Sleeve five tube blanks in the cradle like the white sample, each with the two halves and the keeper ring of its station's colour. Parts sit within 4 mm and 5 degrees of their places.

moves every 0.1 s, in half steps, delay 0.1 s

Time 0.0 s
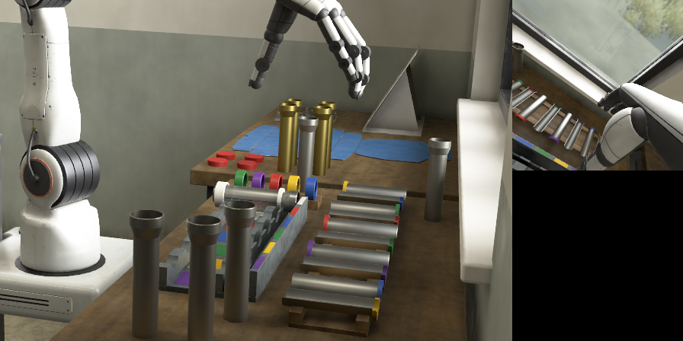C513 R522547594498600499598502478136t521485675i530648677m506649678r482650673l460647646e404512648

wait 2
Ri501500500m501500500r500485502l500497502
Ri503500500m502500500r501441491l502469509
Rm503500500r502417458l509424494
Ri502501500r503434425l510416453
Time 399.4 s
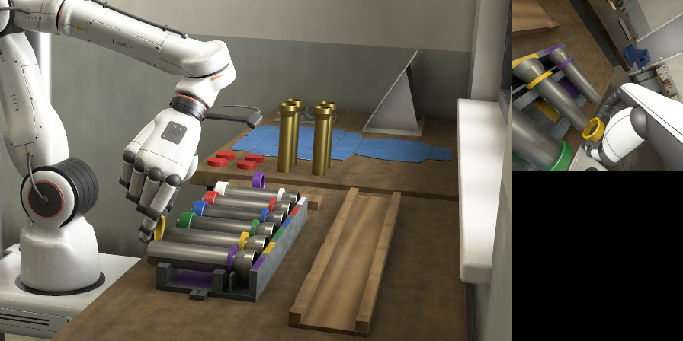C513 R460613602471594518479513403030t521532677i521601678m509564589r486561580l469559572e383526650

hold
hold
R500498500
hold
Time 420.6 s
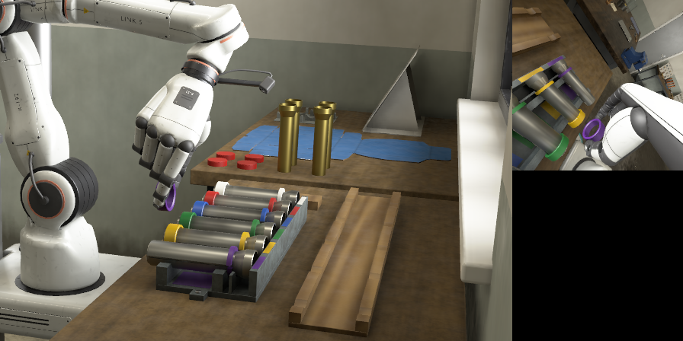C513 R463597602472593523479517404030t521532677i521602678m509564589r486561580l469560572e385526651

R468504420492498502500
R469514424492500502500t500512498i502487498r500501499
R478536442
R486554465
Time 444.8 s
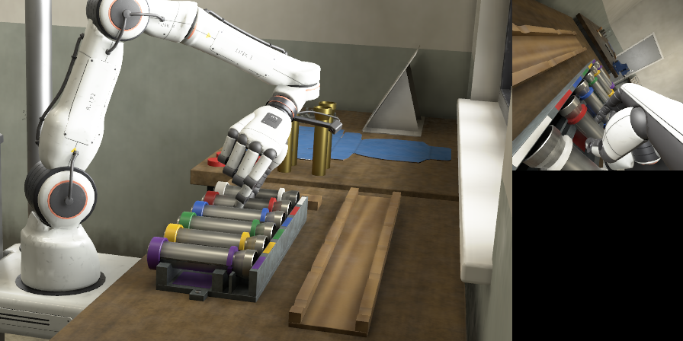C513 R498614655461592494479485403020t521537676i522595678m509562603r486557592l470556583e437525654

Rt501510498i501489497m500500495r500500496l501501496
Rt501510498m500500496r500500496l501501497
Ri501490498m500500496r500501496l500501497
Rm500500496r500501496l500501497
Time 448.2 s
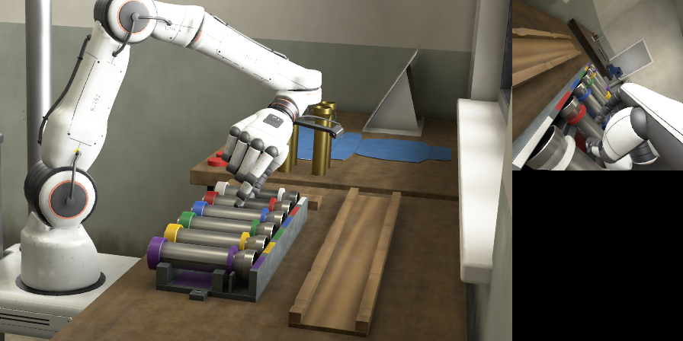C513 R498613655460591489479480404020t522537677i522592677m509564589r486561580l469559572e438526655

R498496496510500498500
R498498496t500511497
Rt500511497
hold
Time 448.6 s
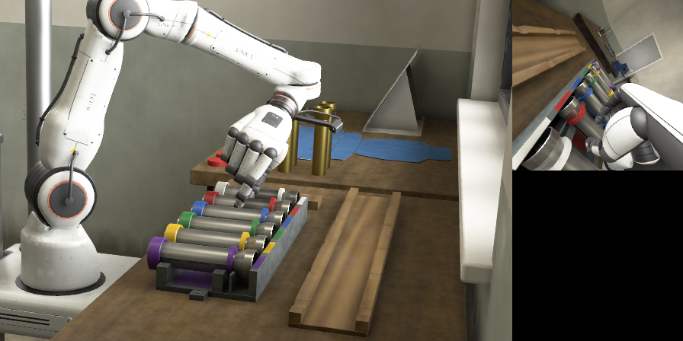C513 R499613655461592495479485403020t521538677i521593678m509564589r486561580l469559572e437525654

hold
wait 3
R498498496502500499500
R498500496505500497500
R498500496507500497500
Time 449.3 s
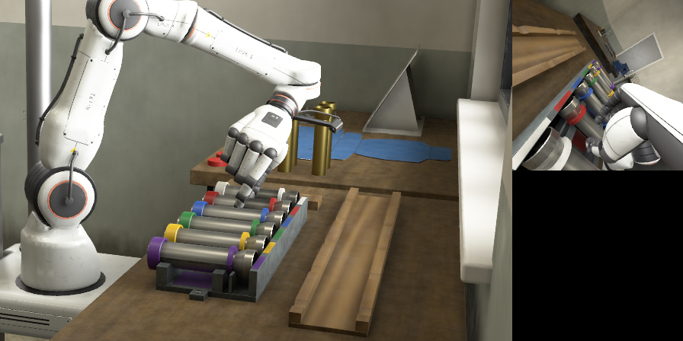C513 R499613655462592496478487403019t521538676i521593678m509564589r486561580l469559572e436525653

hold
R499500498502500499500
R499500498
hold
Rt501506499i501494499
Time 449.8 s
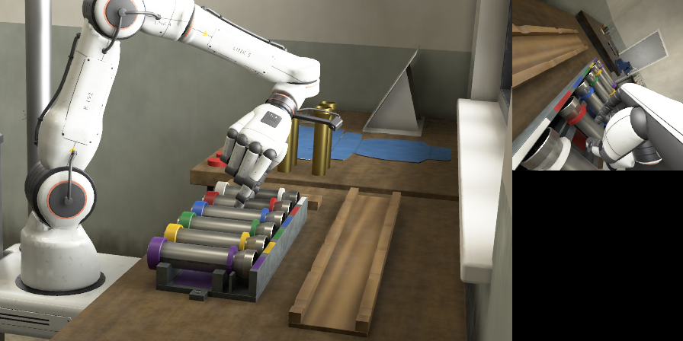C513 R499613655463593498478489403021t521537677i521594678m509564589r486561580l469559572e435524653

Rt500501500i500499500
Rt500499500i500501500
Rt500499500i500501500
Rt500498500i500502500
Rt500498500i500502500
Rt500492500i500508500m500498504r500499502l501498503
Ri500508500m500498510r500499505l500498505
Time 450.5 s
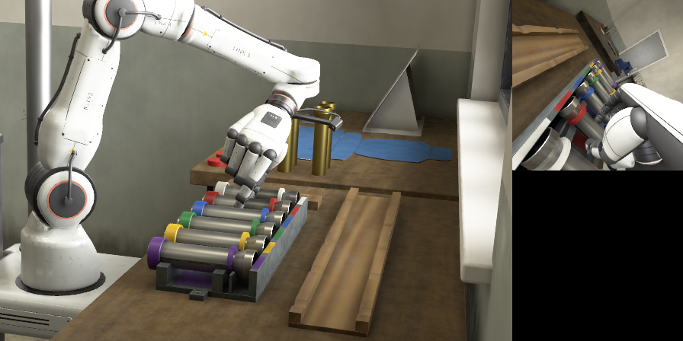C513 R499614655463593498478489403027t521533677i521599678m509563590r486560580l469559573e435525653

Rt501495500m500497511r500496507l501496505
Rm500500509r500498508l501498507
Rm500501506r500499506l500500505
Rm500500503r500501505l500501504
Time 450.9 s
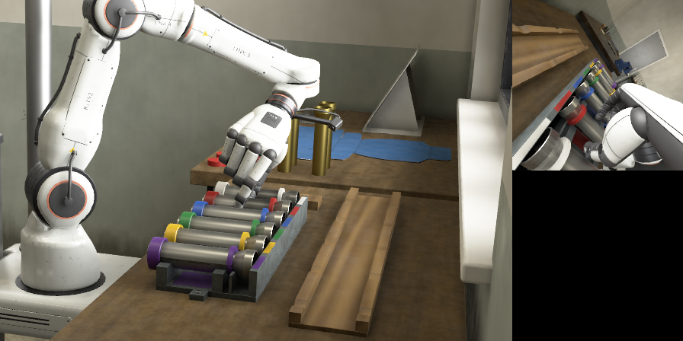C513 R499614655463593498478489403034t521528677i521604678m509562603r486557590l470556581e435525653

Rm500500502r500500503l500500503
Rm500500502r500500503
hold
Rl501500501
hold
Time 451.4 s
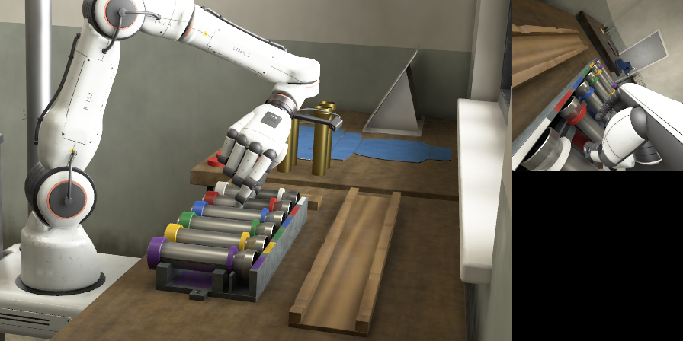C513 R499614655463593498478489403034t521528677i521605678m509561605r486557594l470556585e435525653

hold
hold
hold
hold
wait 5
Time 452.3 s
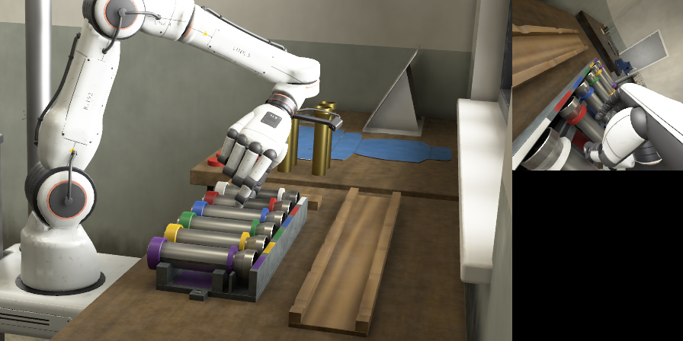C513 R499614655463593498478489403034t521528677i521605678m509561605r486557594l470556585e435525653

hold
R499492498
R499484498
R499474498
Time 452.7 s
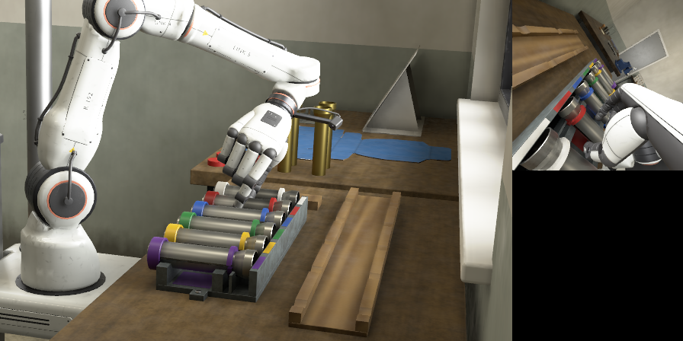C513 R499612655463593498479489403034t521528677i521605678m509561605r486557594l470556585e435524653

R499468498
R499460494
R496460486
R490474469
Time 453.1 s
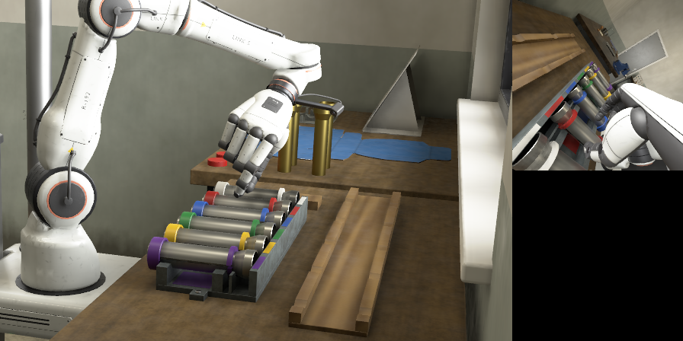C513 R499604654463593498478489403034t521528677i521605678m509561605r486557594l470556585e432524651

R483490453499500503500
R481498445
R486502445496498502500
R488502450
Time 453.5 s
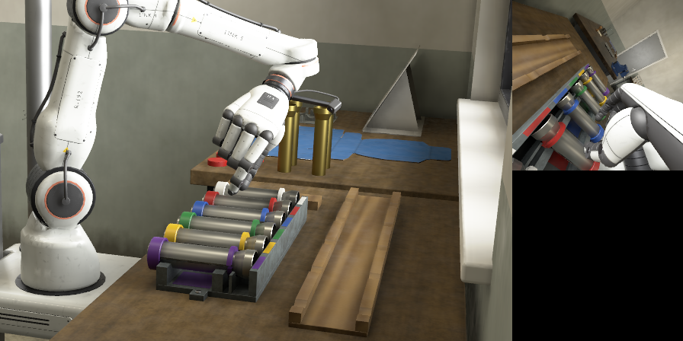C513 R496603643462592498479489403034t521528677i521605678m509561605r486557594l470556585e427522648

R490504454
R494512468
R496520482
R497520493
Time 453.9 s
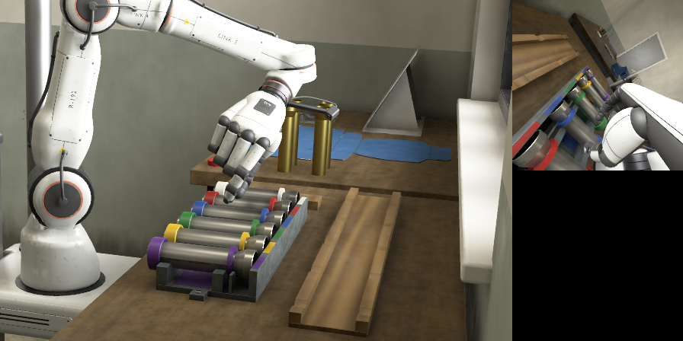C513 R494606636462592497479488403034t521528677i521605678m509561605r486557594l470556585e425522647

R497514497
R497508499
hold
hold
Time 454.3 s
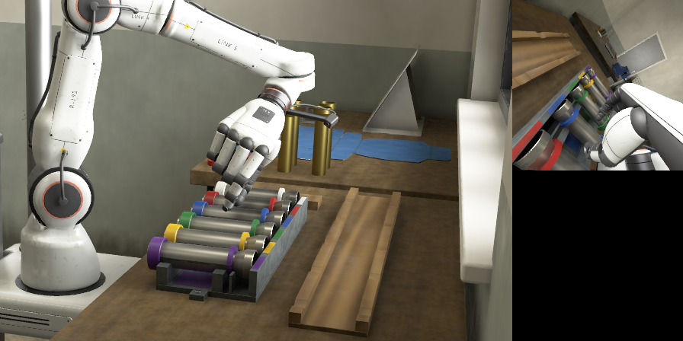C513 R494608636462592496479488403034t521528677i521605678m509561605r486557594l470556585e426522647

hold
R499500498
R499502498
R499506498
R499508498497502499500
R499510498
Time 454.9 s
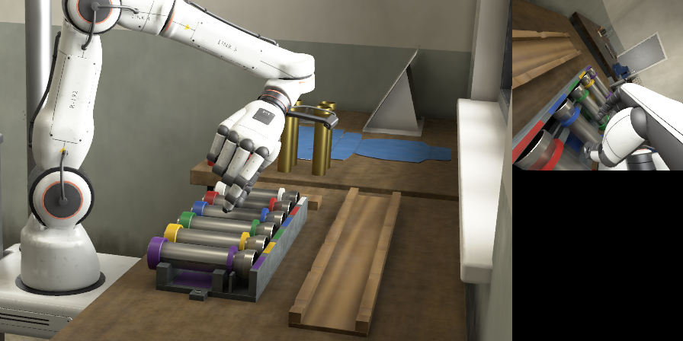C513 R494609635462592496479487403034t521528677i521605678m509561605r486557594l470556585e426522647

R500510500
R500510500
R499510498
R499510498
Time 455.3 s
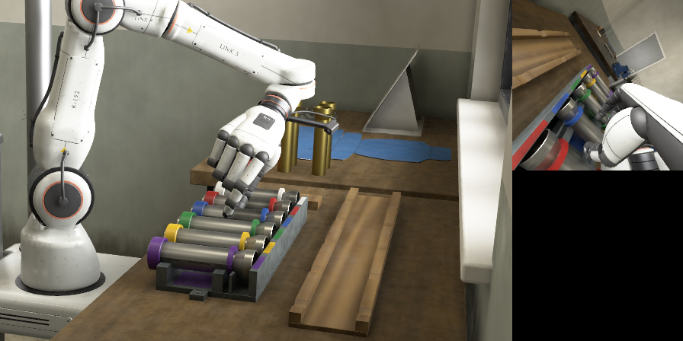C513 R494612635462592495478486403034t521528677i521605678m509561605r486557594l470556585e428522647

R497510499
R498508501
R498504501
hold
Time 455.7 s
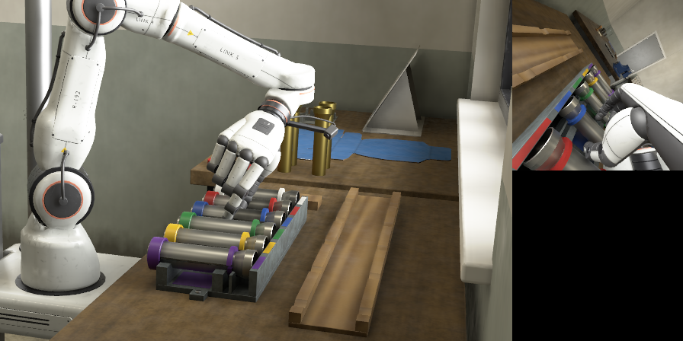C513 R494614636462592495478486403034t521528677i521605678m509561605r486557594l470556585e428522647

R499500498
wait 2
Rt500504500i500496500
Rt500505500i500495500
Rt500505500i500495500
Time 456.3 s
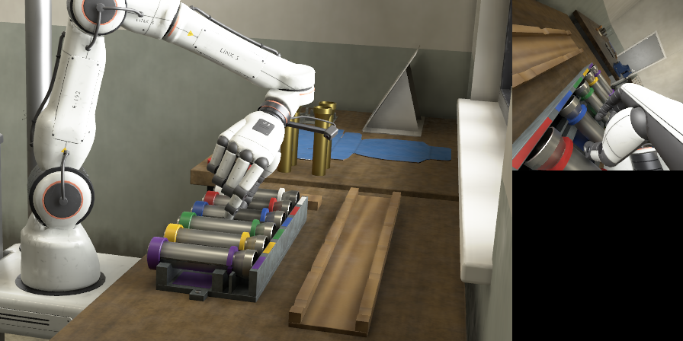C513 R494614636462592495478486403029t522531677i521602678m509561605r486557594l470556585e428522647

Rt500504500i500495500
Rt500504500i500495500
Rt500504500i500494500
Rt500504500i500494500
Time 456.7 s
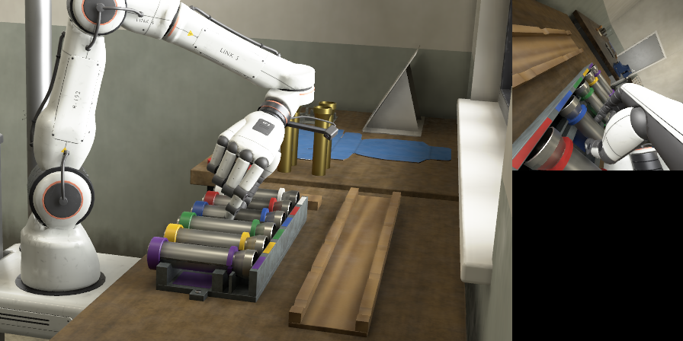C513 R494614636462592495478486403022t522536677i522596678m509561605r486557594l470556585e428522647

Rt499500500i500498500
Rt500506499i501493498m500500498r500500498l500500499
Rt501512497i502488496m500499495r500500496l500500496
Rt501515496i502485496r500500496l501500496
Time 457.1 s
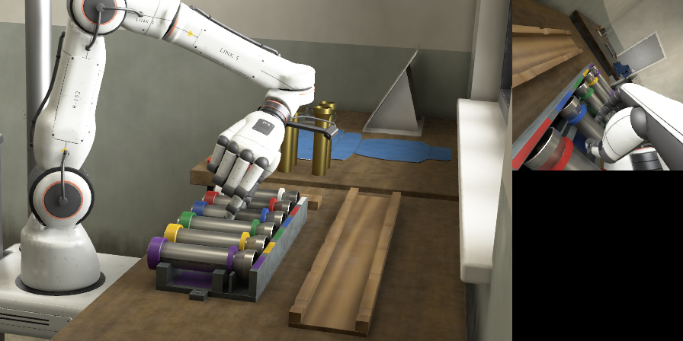C513 R494614636462592495478486403019t522537677i522594678m509561603r486558592l470556583e428522647

Rm500500495r500500496l501501496
Rt501514497m500500495r500500496l501501496
Ri502485496m500500495r500500496
Rm500500496r500501496l500501497
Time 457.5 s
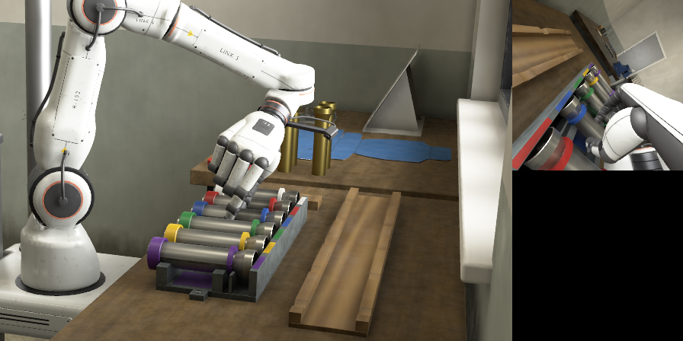C513 R494614636462592495478486403018t522538676i522594678m509561596r486557587l471557578e428522647

R499500498502500499500m500500496r500501496l500501497
R498500496507500497500m500500496r499501496l500501497
R497498495512500497500
R497498495514500496500m500502498r499501497l500501498
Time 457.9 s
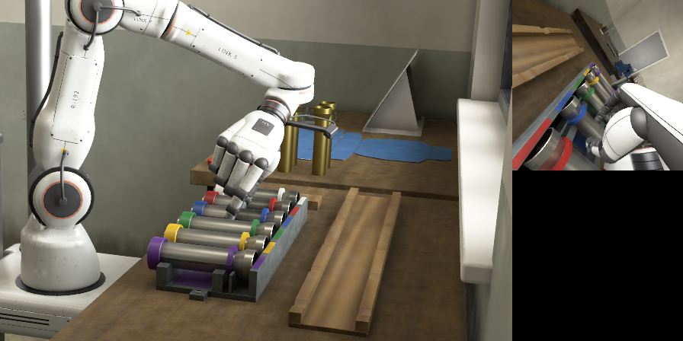C513 R494614635463593500478491403018t522538676i522594678m510561591r486558582l470558574e426522647

R497498495514500496500
R497500493514500496500m500502498r500502498l500501498
R497500495514500496500
R497500495514500496500
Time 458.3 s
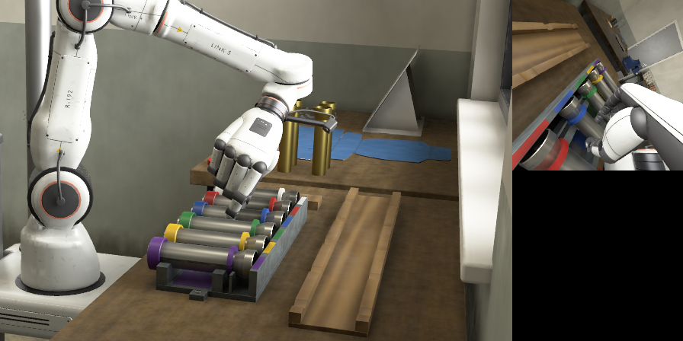C513 R494614635466593510478502402020t522538676i522593678m509564589r486560580l469559572e422521645

R497500495514500496500
R497500495515500495500
R497500495515500495500
R499500494514500496500
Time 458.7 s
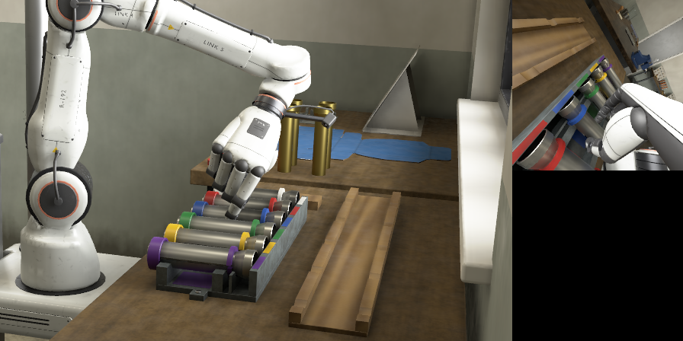C513 R494614635468593520478514403020t522538676i522593678m509564589r486560580l469559572e418521644

R499500494514498496500
R497498495514500496500
R498498496512500497500
hold
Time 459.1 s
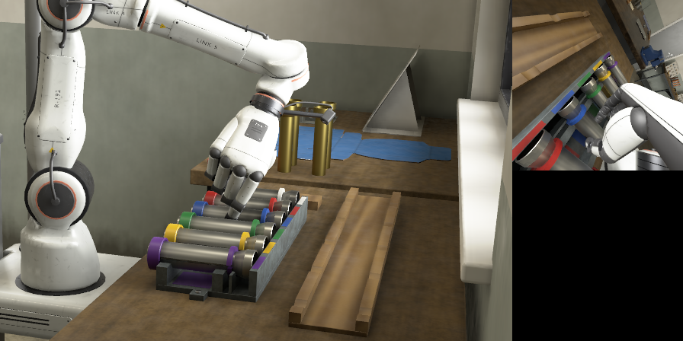C513 R494614634470591529479524405019t522538676i522593678m509564589r486560580l469559572e416521643

R499498498502500499500
hold
hold
R500498500498500501500
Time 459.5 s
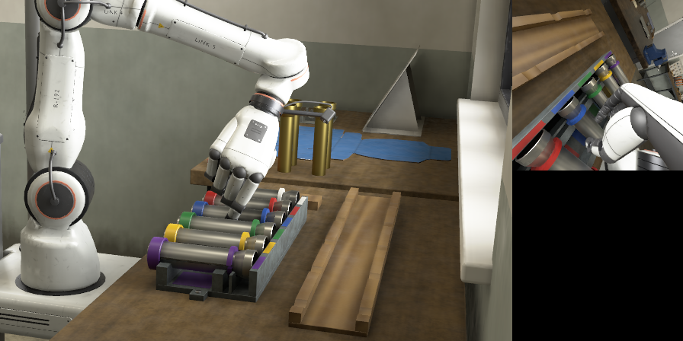C513 R494614634471591530479525405019t522538676i522593678m509564589r486560580l469559572e415521643

R500498500494500501500
R501498502490500502500
R501498502488500503500
R501498502488500503500
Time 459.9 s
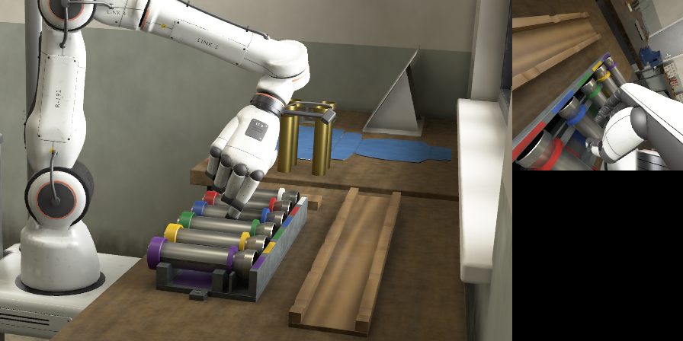C513 R494614634469592524478518404019t522538676i522593678m509564589r486560580l469559572e417521643

R499498503488500503500
R499500503488500503500
Rt502515496i501487497r500501499
hold
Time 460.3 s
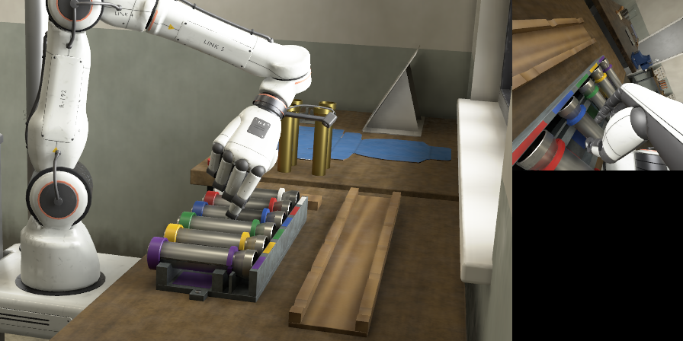C513 R494614635468593517478510403019t522538676i522593678m509564589r486560579l469559572e420521644

hold
hold
hold
hold
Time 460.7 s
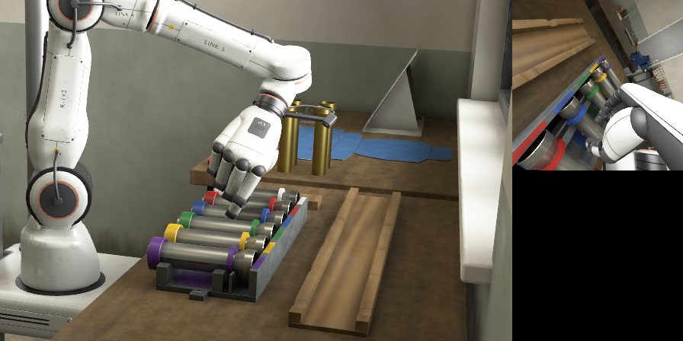C513 R494614635467593517478510403019t522538676i521593678m509564589r486561579l469559572e420521644

hold
hold
hold
hold
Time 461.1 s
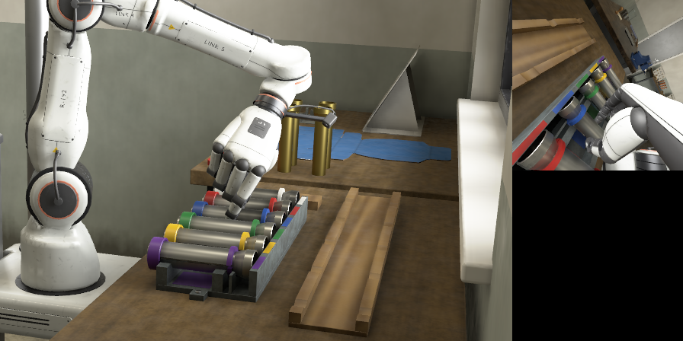C513 R494614635467593517478510403019t522538676i521593678m509564589r486561579l469559572e420521644

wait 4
Rt501511498i501490498
Rt500504499i500497499
Rt500499500i500501500
Rt500499500i500501500
Rt500499500i500502500
Rt500498500i500502500
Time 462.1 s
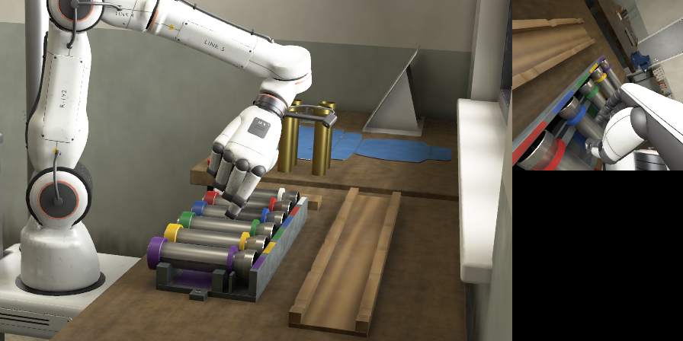C513 R494614634467593517478510403022t521535676i521595678m510564589r486561579l469559572e420521644

Rt500495500i500506500m500499503r500499502l500499502
Rt500492500i500508500m500499508l501496504
Rt500495500m500498510r500497509l500499506
Rm499499510r500498506l500499504
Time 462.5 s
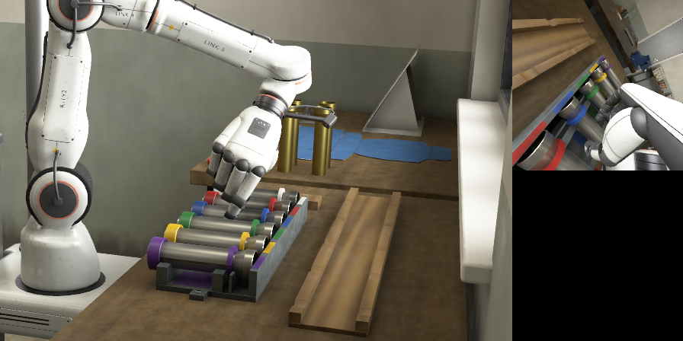C513 R494614634467593517478510403032t521529676i521603678m510562597r486559583l469557576e420521644

Ri500501500m499500507l501499507
Rm500500503r500500503
Rm500501503l501499505
Rr500500503
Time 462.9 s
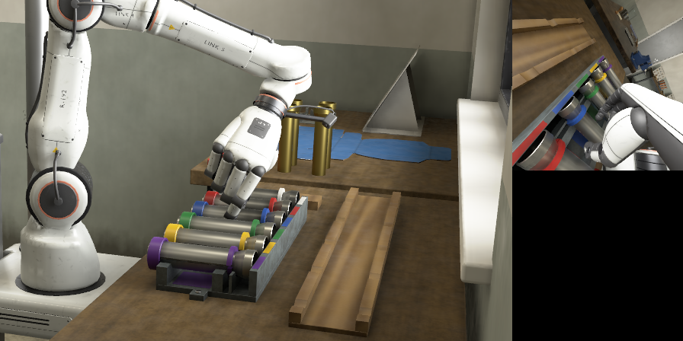C513 R494614634467593517478510403033t521528676i521604678m509561603r486558589l470555583e420521644

Rr500500503l500500502
Rm500500501r500500503
Rr500500503
hold
hold
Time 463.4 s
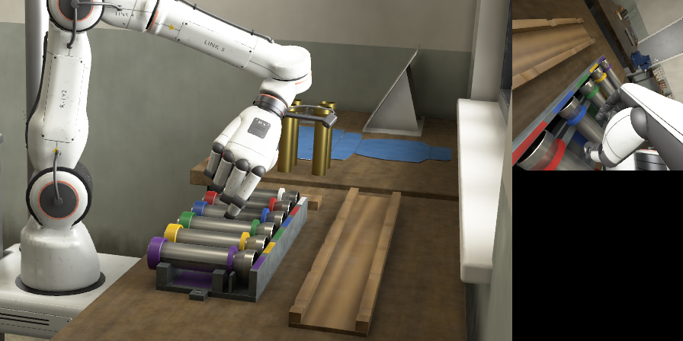C513 R494614634467593517478510403033t521528676i521604678m509562605r486558594l470555585e420521644

hold
hold
hold
hold
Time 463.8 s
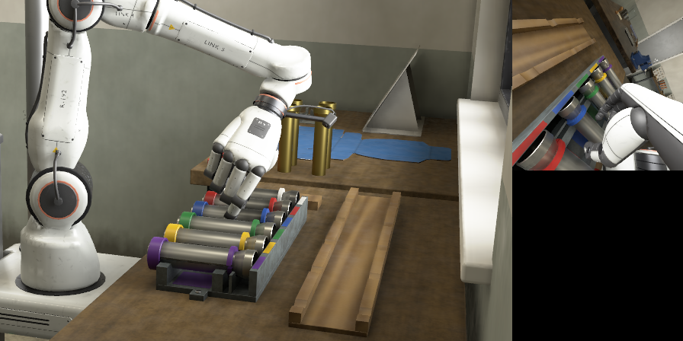C513 R494614634467593517478510403033t521528676i521604678m509562605r486558594l470555585e420521644

hold
hold
hold
hold
hold
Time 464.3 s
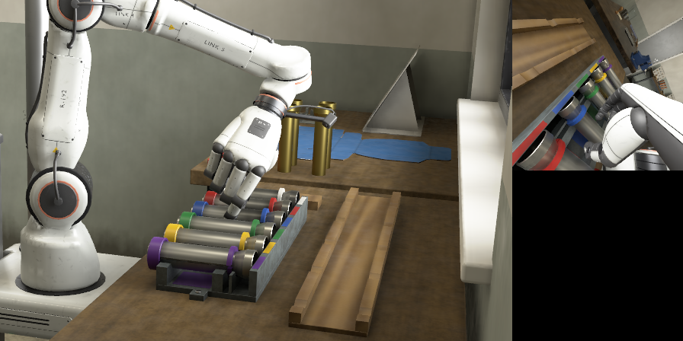C513 R494614634467593517478510403033t521528676i521604678m509562605r486558594l470555585e420521644

hold
hold
hold
hold
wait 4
